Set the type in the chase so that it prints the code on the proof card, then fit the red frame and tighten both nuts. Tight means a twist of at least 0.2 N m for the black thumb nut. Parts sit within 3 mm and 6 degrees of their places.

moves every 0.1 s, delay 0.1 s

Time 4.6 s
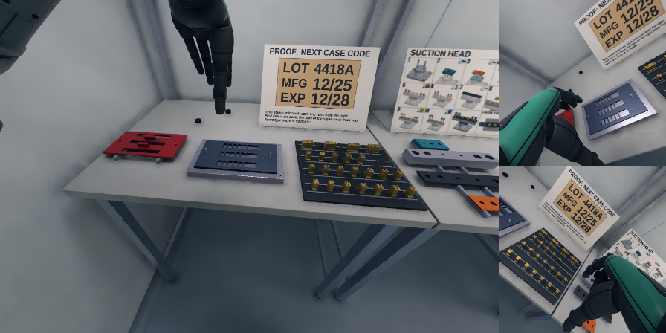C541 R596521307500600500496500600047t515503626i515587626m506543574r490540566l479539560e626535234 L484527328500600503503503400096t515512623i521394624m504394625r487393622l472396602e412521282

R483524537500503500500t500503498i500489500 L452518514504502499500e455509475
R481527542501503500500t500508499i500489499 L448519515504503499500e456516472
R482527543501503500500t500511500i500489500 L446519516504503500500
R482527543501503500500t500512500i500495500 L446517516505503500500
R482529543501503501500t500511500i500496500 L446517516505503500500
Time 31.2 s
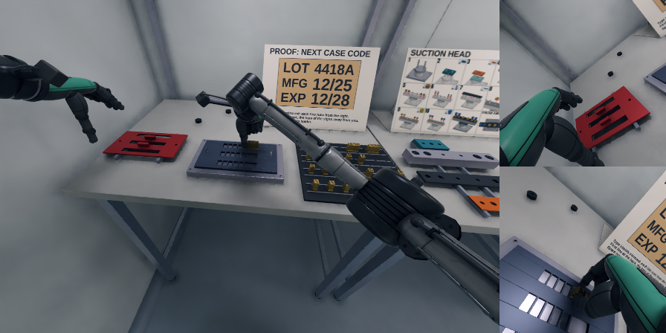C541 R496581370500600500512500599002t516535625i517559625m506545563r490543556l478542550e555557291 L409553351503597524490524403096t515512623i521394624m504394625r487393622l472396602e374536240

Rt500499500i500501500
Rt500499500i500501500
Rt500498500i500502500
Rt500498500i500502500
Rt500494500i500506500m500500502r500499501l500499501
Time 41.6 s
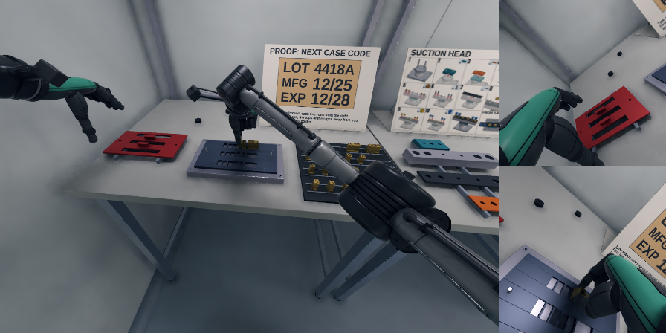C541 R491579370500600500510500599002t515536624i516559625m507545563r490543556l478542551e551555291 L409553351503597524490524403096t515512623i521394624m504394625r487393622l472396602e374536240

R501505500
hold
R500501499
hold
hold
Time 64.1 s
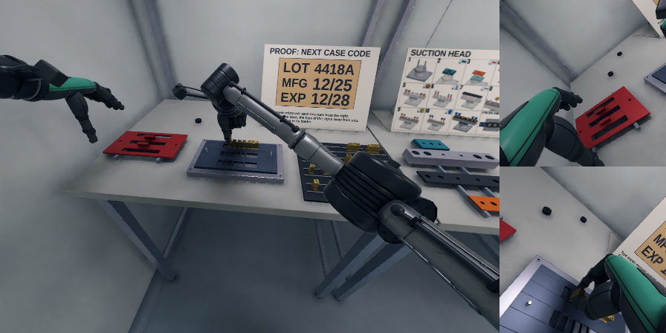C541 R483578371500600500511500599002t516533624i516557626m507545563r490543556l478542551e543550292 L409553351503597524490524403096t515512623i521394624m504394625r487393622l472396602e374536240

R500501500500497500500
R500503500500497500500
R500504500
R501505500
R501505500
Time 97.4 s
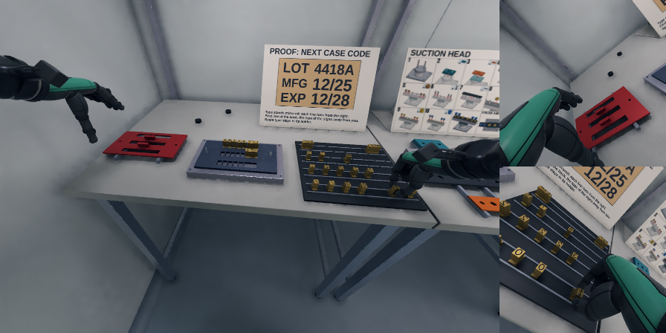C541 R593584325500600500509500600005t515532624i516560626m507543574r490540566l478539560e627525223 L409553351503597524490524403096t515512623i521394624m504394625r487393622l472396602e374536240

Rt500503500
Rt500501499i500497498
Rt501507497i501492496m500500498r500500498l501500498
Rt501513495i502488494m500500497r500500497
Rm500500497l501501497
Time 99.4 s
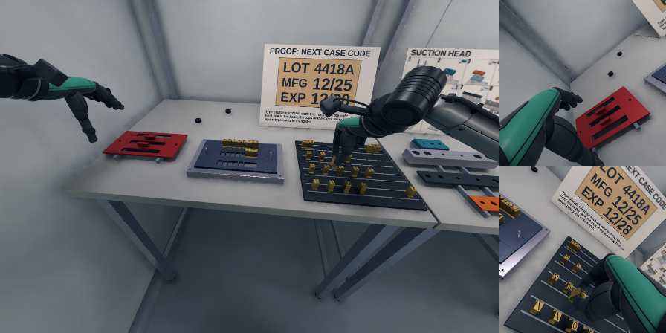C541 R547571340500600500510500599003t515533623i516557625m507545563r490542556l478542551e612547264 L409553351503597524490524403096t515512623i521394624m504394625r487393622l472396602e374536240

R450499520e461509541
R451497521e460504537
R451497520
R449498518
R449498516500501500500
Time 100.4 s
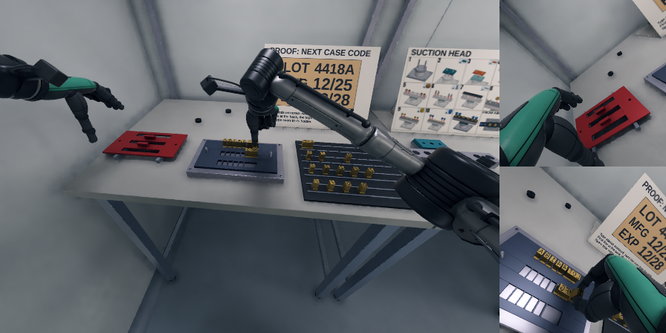C541 R497570358501600499511501599002t515533623i516557625m507545563r490542556l478542551e567546293 L409553350503597524490524403096t515512623i521394624m504394625r487393622l472396602e375536240

R480512507
R493518503501500501500
R500517500
R502510500
R501505499
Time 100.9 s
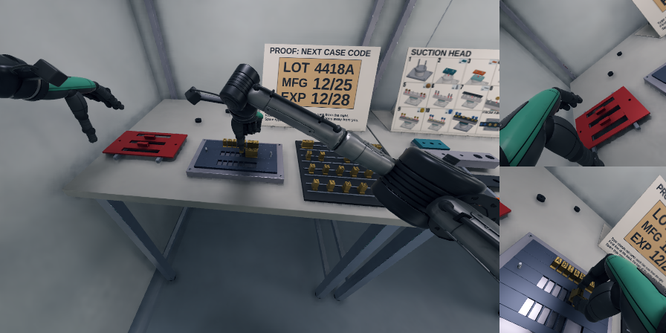C541 R493576359500600500511500599002t515533623i516557625m507545563r490542556l478542551e563549293 L409553350503597524490524403096t515512623i521394624m504394625r487393622l472396602e374536240

hold
hold
hold
R502500500500501500500
R503501500
R502504499
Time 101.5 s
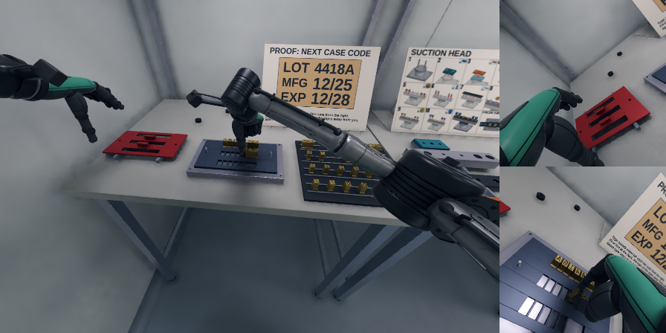C541 R494577359500600500512500599002t515533623i516557625m507545563r490542556l478542551e563549292 L409553350503597524490524403096t515512623i521394624m504394625r487393622l472396602e374536240

R501506499
R500507499
R500506500
hold
R501501499
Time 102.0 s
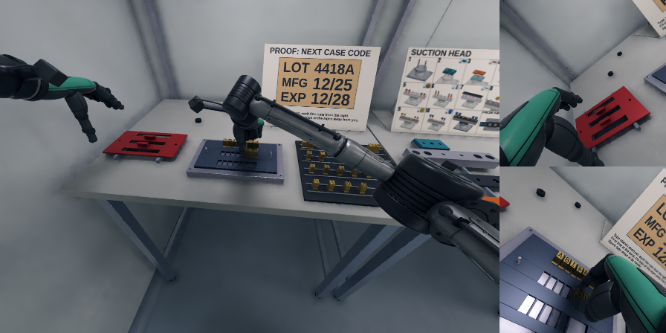C541 R494580359500600500512500599003t515533623i516557625m507545563r490542556l478542551e564551292 L409553350503597524490524403096t515512623i521394624m504394625r487393622l472396602e374536240

hold
hold
R500500500t501509498i501490497r500501500
Rt500503499i500497499r500501500
Rt500499500i500501500r500499500
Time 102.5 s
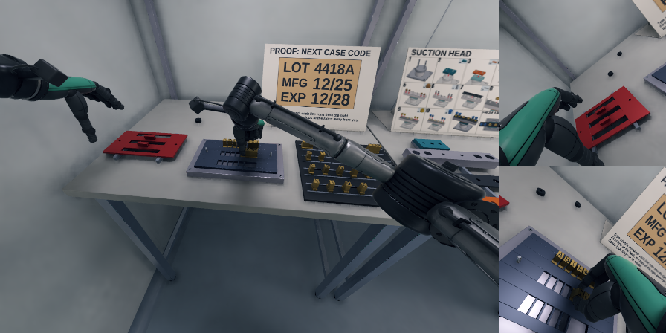C541 R494581359500600500512500599003t515533624i516557625m507545563r490543556l478542551e564551292 L409553350503597524490524403096t515512623i521394624m504394625r487393622l472396602e374536240

Rt500499500r500499500
Rt500499500i500502500
Rt500498500i499502500
Rt500494500i499508500m500500502r500500501l500499501
Rt500493500i499508500r500498503l500499504
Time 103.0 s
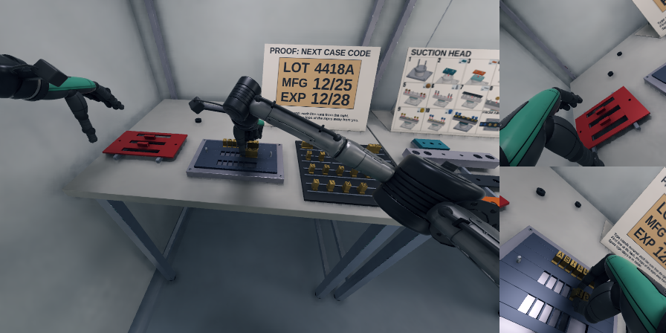C541 R494581359500600500512500599009t515529624i515561625m507545563r490542556l478541551e564551292 L409553350503597524490524403096t515512623i521394624m504394625r487393622l472396602e374536240

Rt500496501m499500505r500499506l500499503
Ri500503500m500497506l501499506
Rm499499507r500500503l501499504
R500499499m500500505r500500502l501499504
R500497499m500501504r500500502
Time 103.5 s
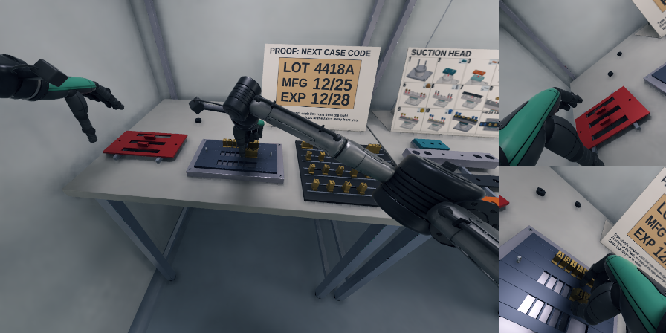C541 R494581359500600500512500599016t515525625i515568625m506543571r490540563l478539558e564551292 L409553350503597524490524403096t515512623i521394624m504394625r487393622l472396602e374536240

R500492499r500500502
R501486499r500500502
R505480498r500500502
R512478496
R527486492m500500501
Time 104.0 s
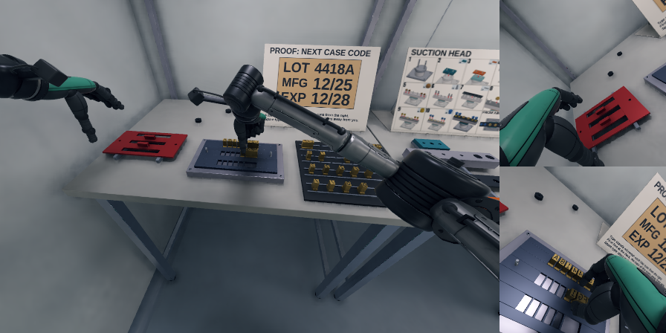C541 R498572358500600500512500599016t515525625i515568625m507543573r490540566l479539559e566548292 L409553350503597524490524403096t515512623i521394624m504394625r487393622l472396602e375536240

R541498488e540503490
R550505486500499500500e548505484
R552505486e548505480
R552504486e546504477
R550504486
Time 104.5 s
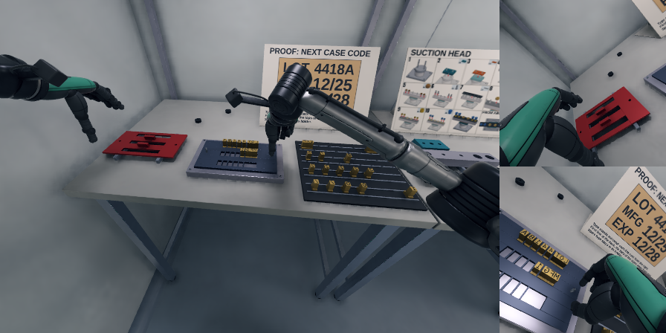C541 R520574352500600501511499599016t515525625i515568625m507543574r490540566l479539559e588551284 L409553351503597524490524403096t515512623i521394624m504394625r487393622l472396602e374536240

R547503486
R543504487499499500500
R536504489
R529503491
R519505494
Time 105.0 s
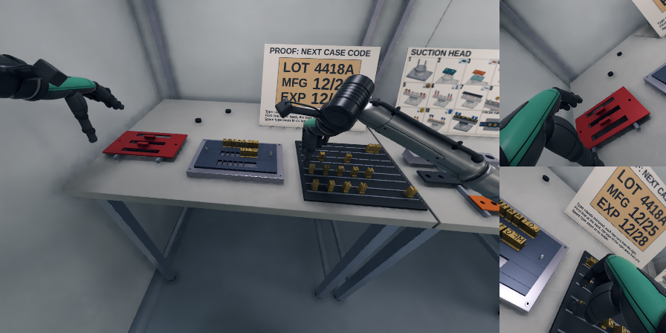C541 R540576346500600500510500599016t515525625i515568625m507543574r490540566l479539559e605551272 L409553350503597524490524403096t515512623i521394624m504394625r487393622l472396602e374536240

R510506497
R503505499
hold
hold
hold
R503502499
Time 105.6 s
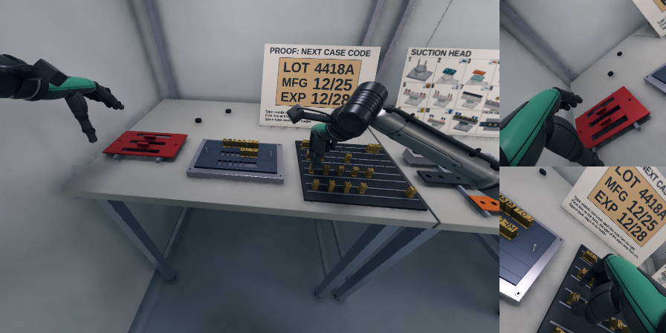C541 R543578345500600500510500599016t515525625i515568625m507543574r490540566l479539559e607551269 L409553350503597524490524403096t515512623i521394624m504394625r487393622l472396602e374536240

R504506498
R503510497500499500500
R501512497
R500510498
R500507499
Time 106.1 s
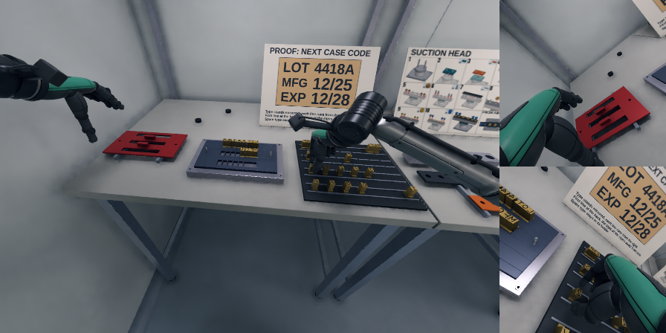C541 R544582344500600500509500600016t515525625i515568625m507543574r490540566l479539559e608552267 L409553350503597524490524403096t515512623i521394624m504394625r487393622l472396602e374536240

R500503500
hold
hold
Rt500504500i500497500
R500500500t500506500i500495500
Rt500506500i500495500
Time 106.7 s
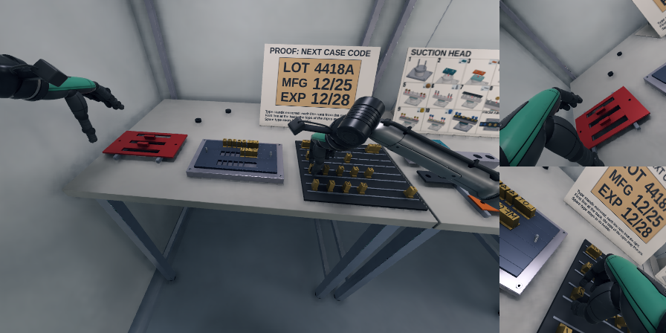C541 R544583344500600500509500600011t515528625i515566626m507543574r490540566l479539559e608552267 L409553350503597524490524403096t515512623i521394624m504394625r487393622l472396602e374536240

Rt500505500i500495500
Rt500505500i500494500
Rt500505500i500494500
Rt500505500i501494500
Rt501504499i501496499
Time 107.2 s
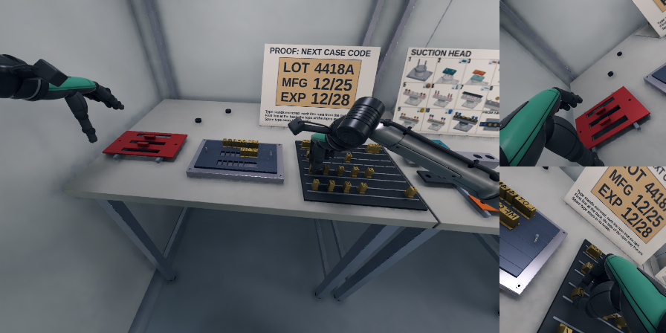C541 R544583344500600500509500600003t515534625i515560626m507543574r490540566l479539559e608553267 L409553350503597524490524403096t515512623i521394624m504394625r487393622l472396602e374536240

Rt501509497i502491497m500500498r500500498l500500499
Rt501514494i502486494m500500497r500500497l501500497
R500499500t501515494i502485494m500500497
R501494500t501516495i502484495m500500497r500500497l501501497
R501487500m500500497r500500497l501500497e501493502
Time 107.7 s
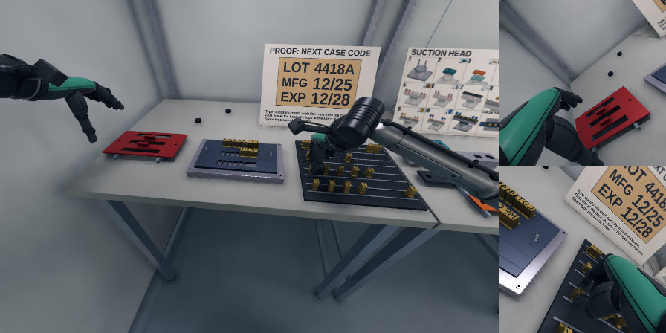C541 R544583344500600500509500600001t515535624i516559626m507543571r490540563l479539556e608552267 L409553350503597524490524403096t515512623i521394624m504394625r487393622l472396602e374536240

R500478500t502515495m500500497l500500498e499490505
R496472501i503484494m500500497r500500497l500500498
R483472505
R469478509m500500497r500501497l500501498
R457487512500501499500
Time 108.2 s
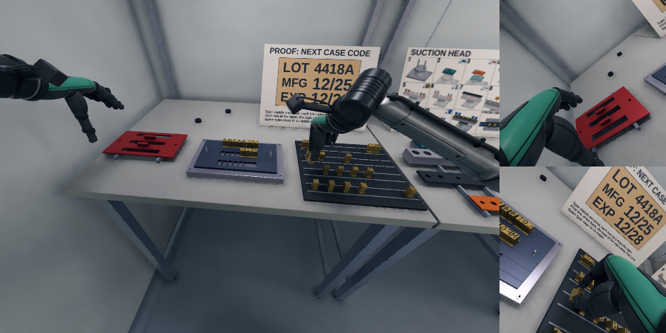C541 R538571346500600500509500600001t515535624i516558626m507543567r490540559l479540553e603549274 L409553351503597524490524403096t515512623i521394624m504394625r487393622l472396602e374536240

R451495513i502485494m500500497r500501498l500501498
R450499514
R452500514e459496524
R453500513m500501499r500501499l500501499e460494521
R453500512501501501500e459495518
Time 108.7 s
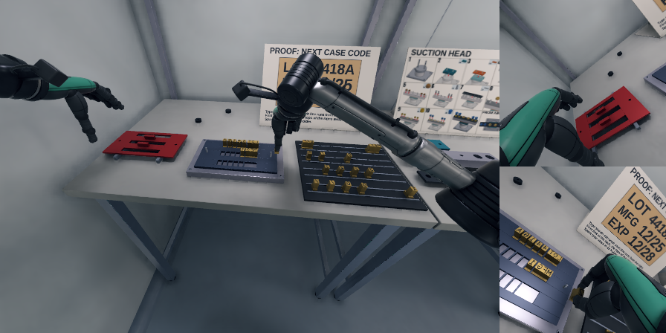C541 R514570353501600500510500599001t515535624i516558626m507544564r490541557l478541551e582548288 L409553351503597524490524403096t515512623i521394624m504394625r487393622l472396602e374536240

R453500511e458496515
R454499511m500501499r499501499e458494512
R460502509
R468506507
R481512504
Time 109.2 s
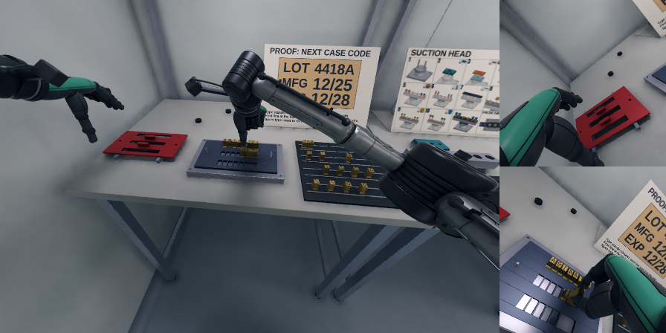C541 R492571358500600500511500599002t515535624i516558626m507545563r490543556l478542551e562546293 L409553351503597524490524403096t515512623i521394624m504394625r487393622l472396602e375536240

R492516502
R499514501
R501509500500500500500
R501504500
hold
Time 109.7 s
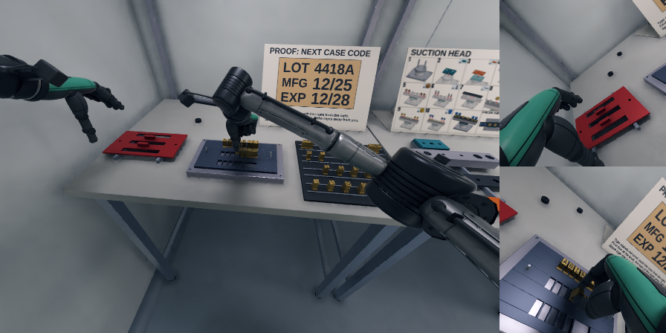C541 R490577359500600500511500599002t515535624i516558626m507545563r490543556l478542551e560549293 L409553351503597524490524403096t515512623i521394624m504394625r487393622l472396602e374536240

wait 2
R500500501500501500500
R499501502
R498504501
R498506500
R499507500
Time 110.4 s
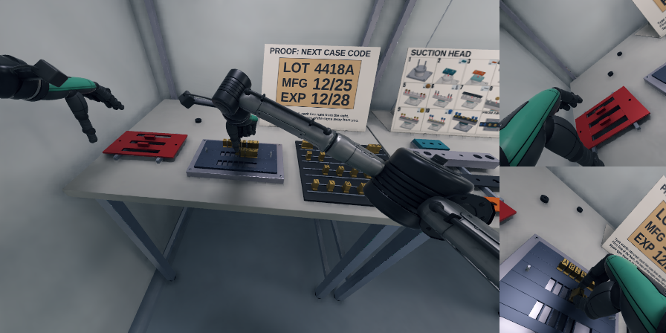C541 R490578359500600500512500599002t515535624i516558626m507545563r490543556l478542551e559549293 L409553351503597524490524403096t515512623i521394624m504394625r487393622l472396602e374536240

R500506500
hold
hold
hold
Rt501508498i501492498
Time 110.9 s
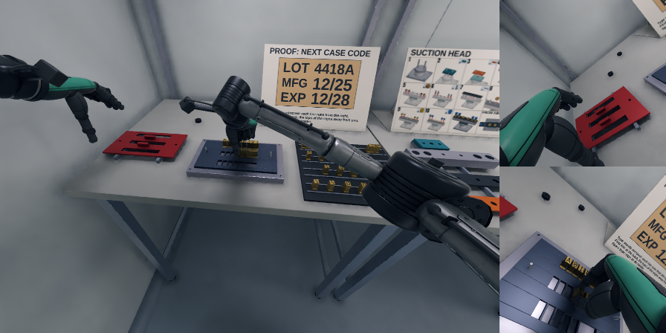C541 R489581360500600500512500599002t515535624i516558626m507545563r490543556l478542551e559550293 L409553351503597524490524403096t515512623i521394624m504394625r487393622l472396602e374536240

Rt500501500i500499500
Rt500499500i500501500
Rt500499500i500501500
Rt500498499i500502499
Rt500498500i499503500
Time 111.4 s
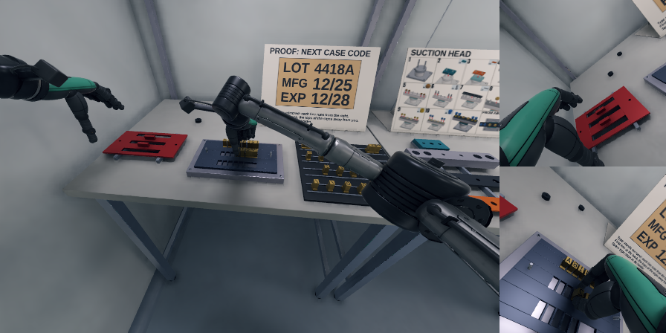C541 R490580360500600500512500599005t514532625i516560626m507545563r490543556l478542551e559550293 L409553351503597524490524403096t515512623i521394624m504394625r487393622l472396602e374536240

Rt500492500i499508500m500499504r500500503l500499503
Rt501493500r500499503
Rt501495500m499499508r500498507l501498506
Rm499500505r500499504l501499503
Rm499501504
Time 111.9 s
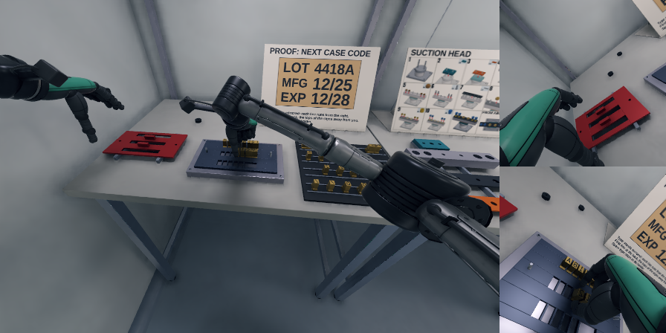C541 R490580360500600500512500599016t515525624i515568626m506544569r490541561l478540555e559550293 L409553351503597524490524403096t515512623i521394624m504394625r487393622l472396602e374536240

Rm500500502r500500502l500500502
Rm500500502
Rm500500502r500500502
R500496500m500500502r500500502l501500502
R500491499m500500502
R503484498
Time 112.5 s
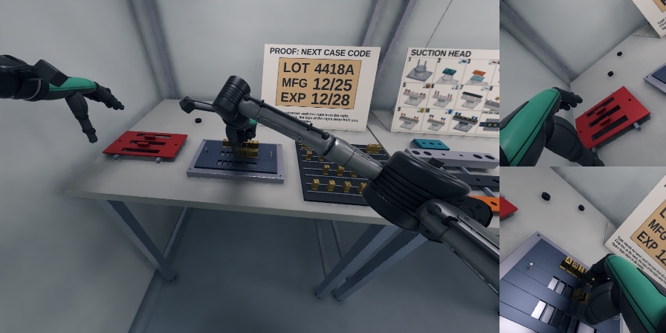C541 R490580360500600500512500599016t515525625i515569626m506544573r490541565l479540559e559549293 L409553351503597524490524403096t515512623i521394624m504394625r487393622l472396602e374536240

R508478495m500500501r500499501
R519481489e520494499
R532491482e535501494
R542500477e545507489
R545502476e547508485
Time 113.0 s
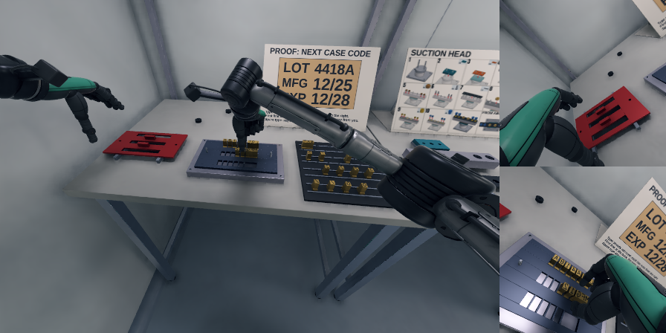C541 R499573354500600500512500599016t515525625i515569626m506544574r490540566l479540559e572549291 L409553351503597524490524403096t515512623i521394624m504394625r487393622l472396602e375536240

R545502476499499500500
R544503476
R545505476
R545505476
R543504477
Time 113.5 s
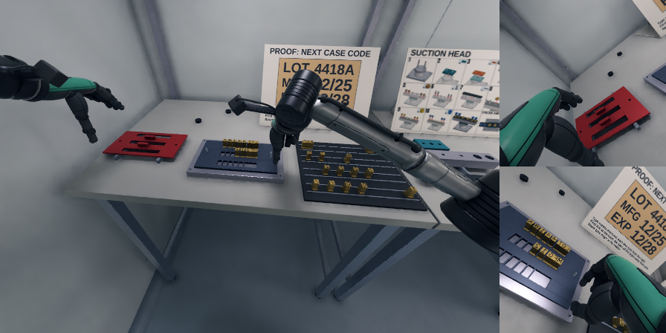C541 R521574342500600500511500599016t515525625i515569626m506544574r490540566l479540559e595552280 L409553351503597524490524403096t515512623i521394624m504394625r487393622l472396602e374536240

R540503476499499499500
R535503477e534493470
R529504480
R522505486
R513507492
